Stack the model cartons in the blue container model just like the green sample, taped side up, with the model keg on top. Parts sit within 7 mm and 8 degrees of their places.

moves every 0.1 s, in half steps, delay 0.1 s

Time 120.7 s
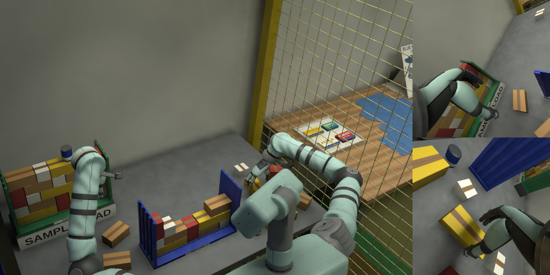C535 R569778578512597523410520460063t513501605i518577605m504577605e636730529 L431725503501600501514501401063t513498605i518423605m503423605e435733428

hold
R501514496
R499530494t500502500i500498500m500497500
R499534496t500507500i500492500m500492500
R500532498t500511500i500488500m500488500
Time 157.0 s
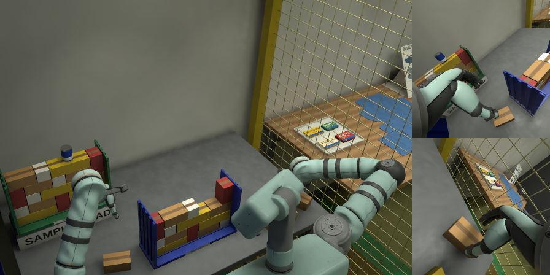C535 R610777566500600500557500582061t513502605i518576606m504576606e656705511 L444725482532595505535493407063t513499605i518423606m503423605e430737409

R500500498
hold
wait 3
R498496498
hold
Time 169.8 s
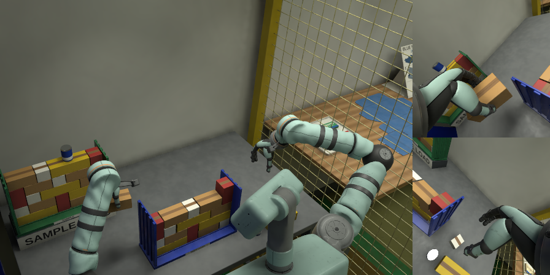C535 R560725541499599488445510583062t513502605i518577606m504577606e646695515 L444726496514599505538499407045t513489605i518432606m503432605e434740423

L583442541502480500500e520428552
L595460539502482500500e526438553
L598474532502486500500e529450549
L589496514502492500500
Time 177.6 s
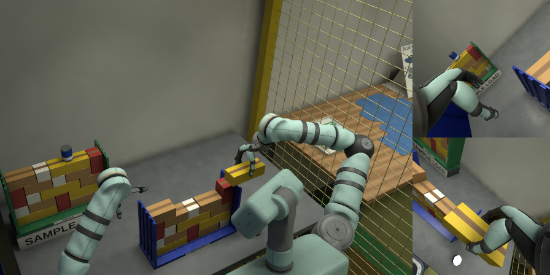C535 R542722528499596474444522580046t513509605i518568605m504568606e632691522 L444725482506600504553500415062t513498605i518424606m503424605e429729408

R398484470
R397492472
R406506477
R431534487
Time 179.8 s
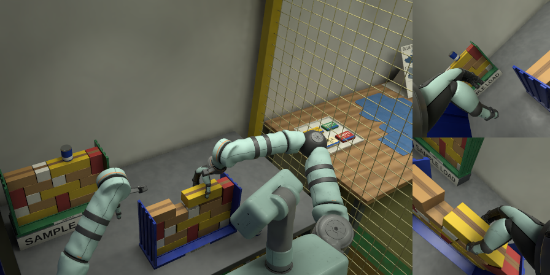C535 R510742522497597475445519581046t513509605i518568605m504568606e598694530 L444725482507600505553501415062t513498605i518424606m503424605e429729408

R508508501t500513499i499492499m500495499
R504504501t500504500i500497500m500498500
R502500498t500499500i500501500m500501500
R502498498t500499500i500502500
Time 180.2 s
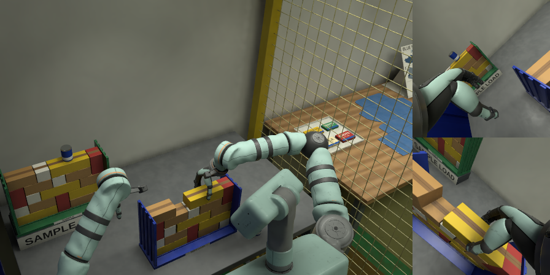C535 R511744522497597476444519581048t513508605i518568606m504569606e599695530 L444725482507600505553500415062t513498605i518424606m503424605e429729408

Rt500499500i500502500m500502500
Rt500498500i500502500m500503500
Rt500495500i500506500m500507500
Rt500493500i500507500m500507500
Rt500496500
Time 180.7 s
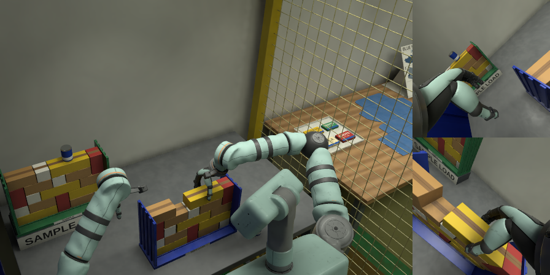C535 R511744522497597476445519581054t513505605i518572606m504572606e599695530 L444725482506600505553501415062t513498605i518424606m503424605e429729408

hold
R502482498
R502454498
R515434504
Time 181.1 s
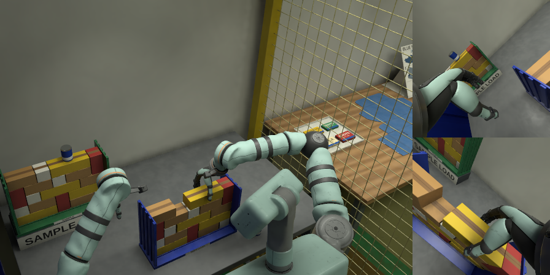C535 R511743522497597476444519581063t513501605i518577606m504577606e599695530 L444725482507600505553500415062t513498605i518424606m503424605e429729408

R534430514
R556438527
R579454541
R589472549t500502500i500499500m500500499
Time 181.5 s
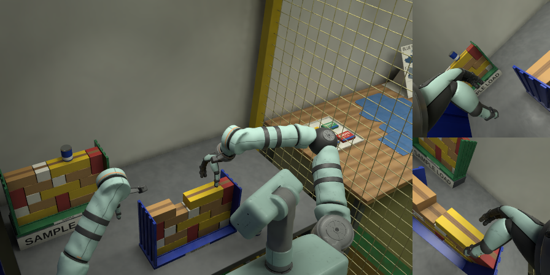C535 R518729526497597476445519581063t513501605i518577606m504577606e607690528 L444725482507600505553501415062t513498605i518424606m503424605e429729408

R593490551t500507500i500496500m500498499
R589516549502504500500t500502500i500499500m500499499
R582542543506510501500t500499500
R573562536508514501500
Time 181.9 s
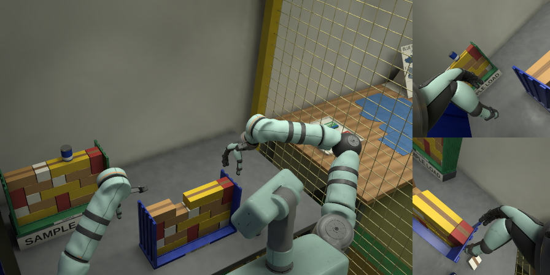C535 R537728537496597476445518582057t513505605i518575606m504576605e626693526 L444725482507600505553501415062t513498605i518424606m503424605e429729408

R564574530510518504500
R555584525510520504500
R549590522510518504500
R544592519512518504500
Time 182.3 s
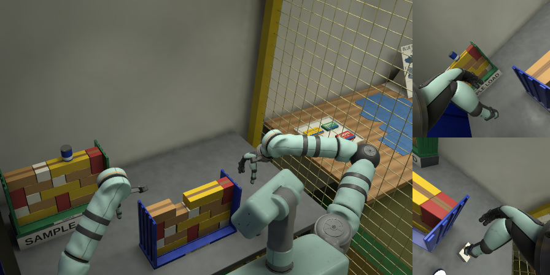C535 R552747546490598485458510590061t513503605i518576606m504576605e643702521 L444725482507600505553501415062t513498605i518424606m503424605e429729408

R538594516512520504500
R531588511510516504500
R521578505508512503500
R514564502504508501500
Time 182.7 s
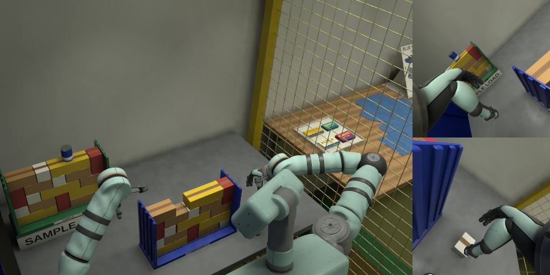C535 R559766550486599493468502595061t513502605i518576606m504576605e646707520 L444725482506600505553501415062t513498605i518424606m503424605e429729408

R506546501502504500500
R502528500
hold
hold
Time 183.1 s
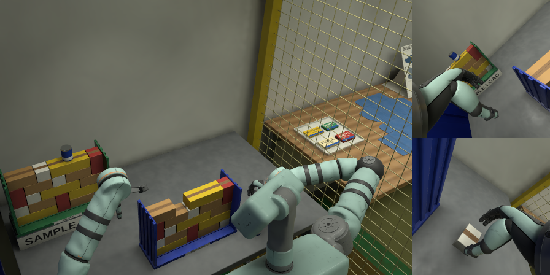C535 R561777551485599495472500596061t513502605i518576606m504576605e646712522 L444725482506600505553500415062t513498605i518424606m503424605e429729408

hold
hold
hold
R498498498
hold
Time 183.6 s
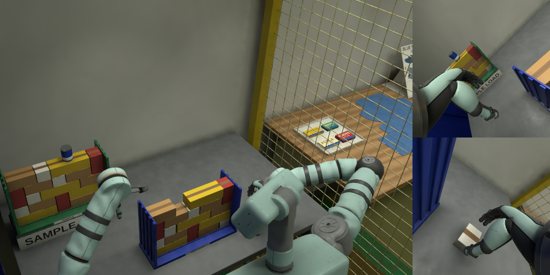C535 R561777551485599495472500596061t513502605i518576606m504576605e646712522 L444725482506600505553501415062t513498605i518424606m503424605e429729408

hold
hold
R501512496e493500505
R500528498500502500500t500502500i500498500m500497501
R500534500t500507500i500493500m500491501
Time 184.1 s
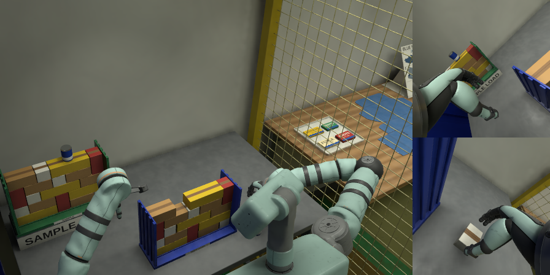C535 R561779550485599495472501596061t513502605i518576606m504576605e645712522 L444725482506600505553501415062t513498605i518424606m503424605e429729408

R502534498t500511500i500489500m500488501
R502524498t500511500i500489500m500488500
R500512498t500505500i500489500m500490500
R501506496t500503500i500499500m500499499
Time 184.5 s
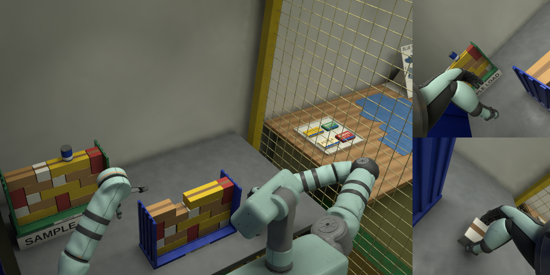C535 R561786551485599495473500596046t513508605i518568606m504567606e643715524 L444725482506600505553501415062t513498605i518424606m503424605e429729408

Rt500510499i499496499m500498498
Rt501519498i499494499m500497498
Ri499492499
R500494500t501518497i500490498m500493499
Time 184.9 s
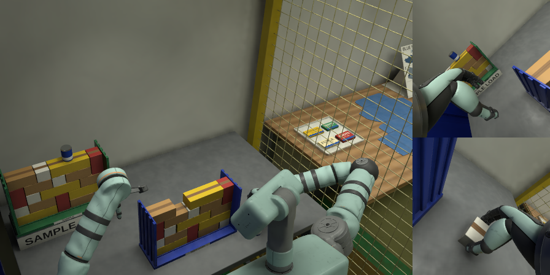C535 R561787550485599495473501596045t513509605i517567605m504567605e643715524 L444725482506600505553501415062t513498605i518424606m503424605e429729408

R500470498i500489498
R500440498
R499414496502498500500
R497400493
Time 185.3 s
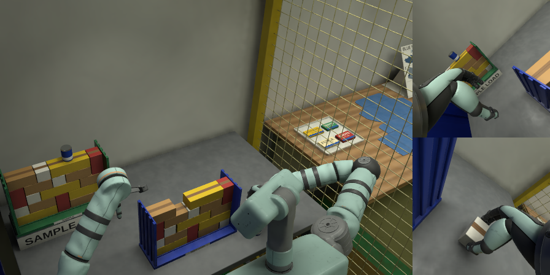C535 R560781550485599495473500596045t513509604i518567605m503567605e644713523 L444725482506600504553500415062t513498605i518424606m503424605e429729408

R495394495500496500500
R492392497498492500500
R491392494500492500500
R489396492500492500500
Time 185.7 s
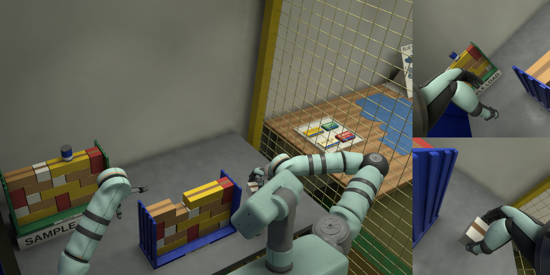C535 R559758550485599495469500595045t513509604i518567605m503567605e647705519 L444725482506600505553501415062t513498605i518424606m503424605e429729408

R480398487500492500500e484470501
R467404479500492500500
R452416470500492500500
R439428464500492500500
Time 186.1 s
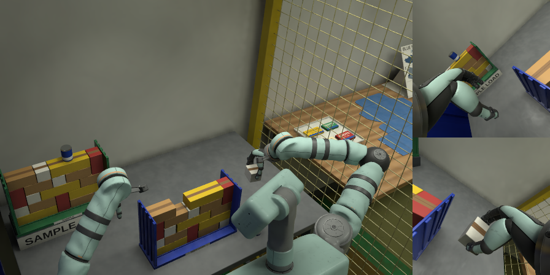C535 R555736547485599494464500593045t513509604i518567605m503567605e644699519 L444725482506600505553501415062t513498605i518424606m503424605e429729408

R427442460500492500500
R420458453500492500500t500518498
R415474450500492500500
R411484447500492500500
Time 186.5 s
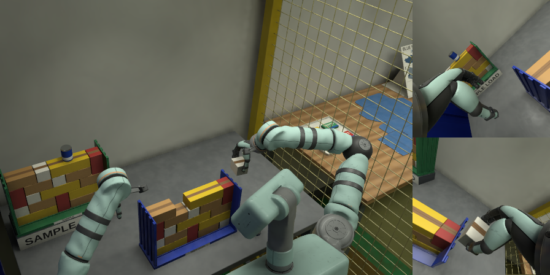C535 R539724538486599493458500591045t513509604i518567605m503567605e629692524 L444725482506600504553500415062t513498605i518424606m503424605e429729408

R411488447502492502500
R411492447502492502500e410478504
R413496446500492502500
R413500446500492502500
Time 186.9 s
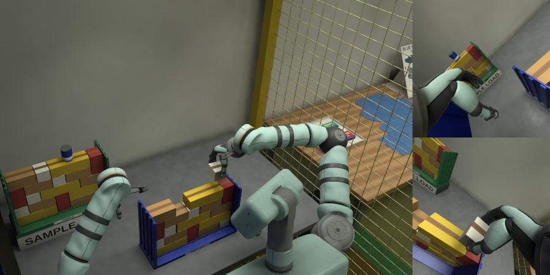C535 R519722526487599493453500588045t513509604i518566605m503567605e609687526 L444725482506600505553501415062t513498605i518424606m503424605e429729408

R415504448500492502500
R419512451500494502500
R434522457500496502500
R451532466
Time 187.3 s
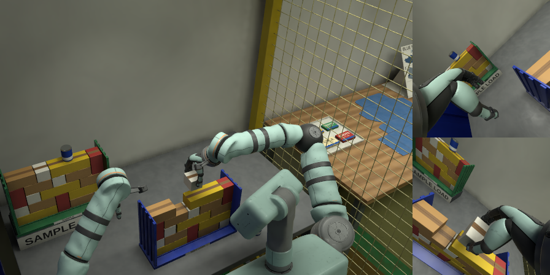C535 R500723514488599492448501585045t513509604i518566605m503567605e588684523 L444725482506600505553501415062t513498605i518424606m503424605e429729408

R471534479
R489530492
R500516498
R502502498500498502500
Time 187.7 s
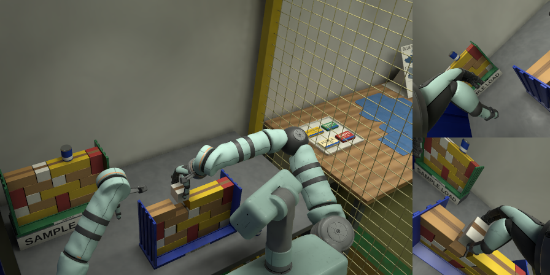C535 R491731509488599492447501585045t513509604i518566605m503567605e579686522 L444725482507600505553500415062t513498605i518424606m503424605e429729408

hold
hold
hold
hold
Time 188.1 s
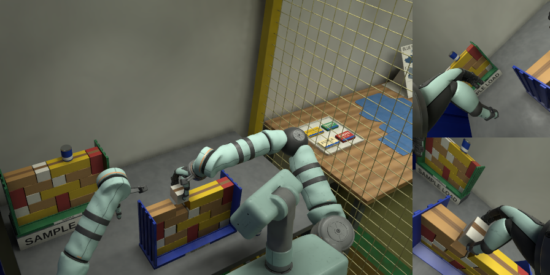C535 R491731509487599491447500585045t513509604i518566605m503567605e579687522 L444725482507600505553501415062t513498605i518424606m503424605e429729408

R506498501
hold
hold
R504496499
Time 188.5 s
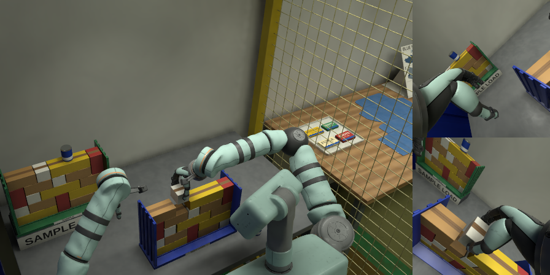C535 R492732509487599491447500585045t513509604i518566605m503567605e580687522 L444725482507600505553501415062t513498605i518424606m503424605e429729408

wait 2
R502498500502498498500
R502500502503498496500
R502506500502498498500
R502512498
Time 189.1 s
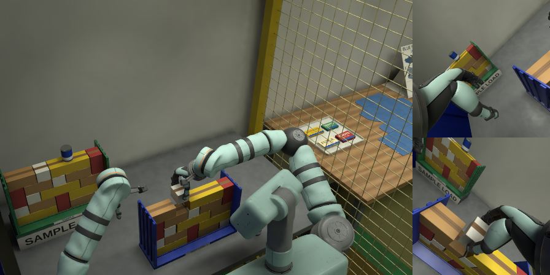C535 R492732510489599492446500584045t513509604i518566605m503567605e579687522 L444725482507600505553501415062t513498605i518424606m503424605e429729408

R504520499
R504526499
R502534500
R502540500
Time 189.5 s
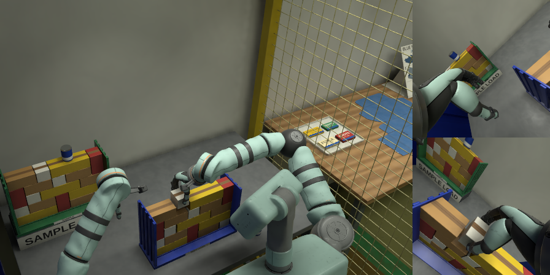C535 R492738510488599493445500584045t513509604i518566605m503567605e579689523 L444725482507600505553501415062t513498605i518424606m503424605e429729408

R504528499
R504512499t500513498i500492499m500495499
R504504499t500505500i500497500m500498500
R502500498t500499500i500501500m500501500
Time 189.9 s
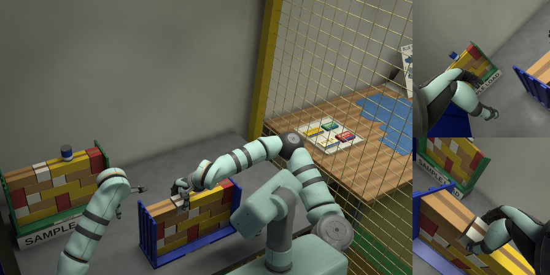C535 R492744510488599493445500584045t512508604i518567605m503567605e578693525 L444725482507600505553501415062t513498605i518424606m503424605e429729408

Rt500499500i500502500
Rt500499500i500502500m500502500
Rt500498500i500502500m500503500
Rt500495500i500506500m500507500
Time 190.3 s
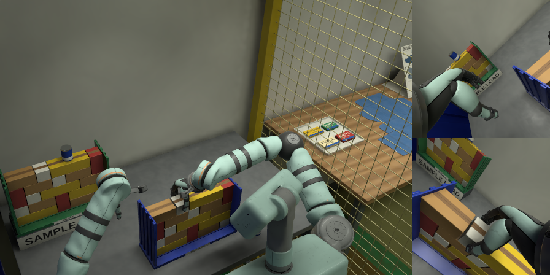C535 R491744510488599493445500584049t512507604i518569605m503569605e577693525 L444725482507600505553501415062t513498605i518424606m503424605e429729408

Rt500494500i500507500m500508500
Rt500496500i500506500m500506500
Rt500499500
R504480501
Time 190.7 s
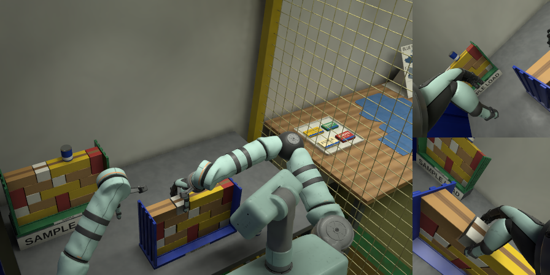C535 R491744510488599493445500584061t512502604i518576605m503576605e577693525 L444725482507600505553501415062t513498605i518424606m503424605e429729408

R504452499
R518436503
R541436509500498500500
R568448517500492500500
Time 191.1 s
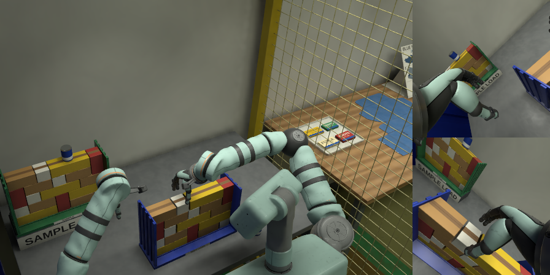C535 R494734510488599493445500584061t512502604i518576605m503577605e580688523 L444725482507600505553501415062t513498605i518424606m503424605e429729408

R591464525500486500500t500501500i500499500
R605480529498482500500t500505500i500495500m500495500
R607488527498478500500
R605492527500474498500t500505500i500495500m500495500
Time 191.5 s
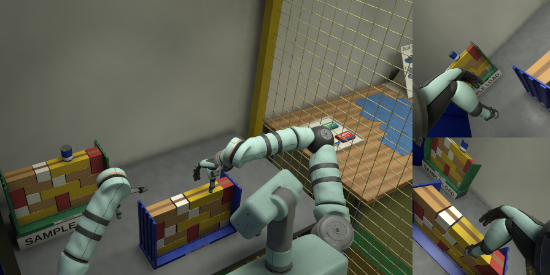C535 R516727517488599491434499575055t512505604i518572605m503573605e608690528 L444725482507600505553501415062t513498605i518424606m503424605e429729408

R607494527500472498500t500501500i500499500m500500499
R607498527498474498500t500506500i500496500m500498500
R607502527498474498500t500502500i500498500m500497500
R605512525498474498500t500504500i500497500m500498500
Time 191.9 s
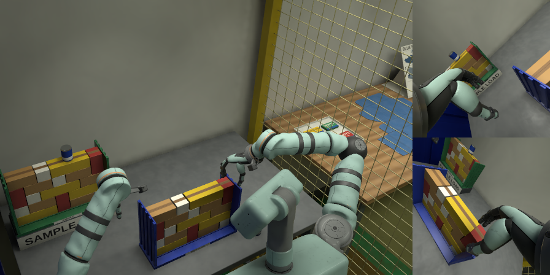C535 R536727522490599489422499562049t512509604i518570605m503572605e629695525 L444725482507600505553501415062t513498605i518424606m503424605e429729408

R602524522498474500500t501510499i500493499m500495499
R590540518498474500500t501500500i500501500m500499500
R577558512498474498500t500498500i500502500
R554576505498474498500
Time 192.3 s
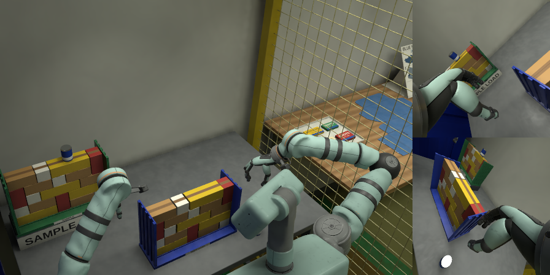C535 R559736528493599486410500543043t513512604i518568605m503568605e655701510 L444725482506600505553501415062t513498605i518424606m503424605e429729408

R531590499500476500500
R513598492500478500500
R504600488500478498500
R500592488500482498500
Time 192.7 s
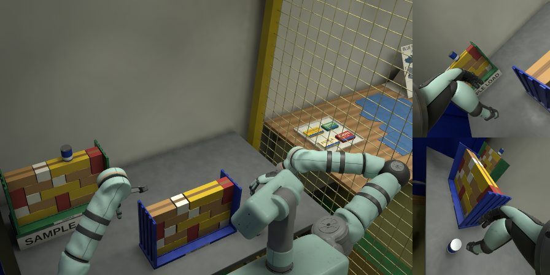C535 R563755527495599485404500528046t513510604i518569605m503569605e658703507 L444725482506600505553500415062t513498605i518424606m503424605e429729409

R500580490500490500500
R501562492500494500500
R503546494
R501526496
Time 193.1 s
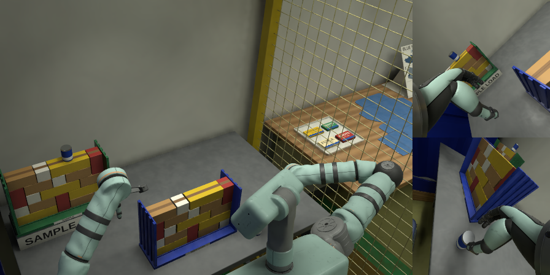C535 R563772526497599484402500521046t513510604i518569605m503569605e656708512 L444725482506600505553501415062t513498605i518424606m503424605e429729408

R500508498
hold
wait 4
R499496496
hold
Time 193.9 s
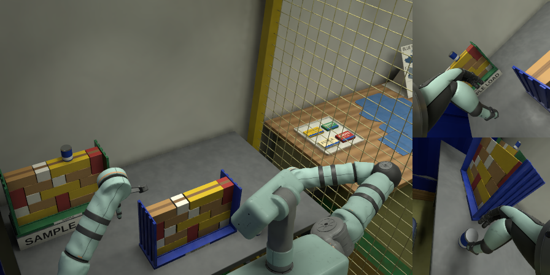C535 R563775525497599485402500521046t513510604i518569605m503569605e656709513 L444725482506600505553501415062t513498605i518424606m503424605e429729408

hold
R500500498
R500514498
R500528498t500503500i500497500m500497500
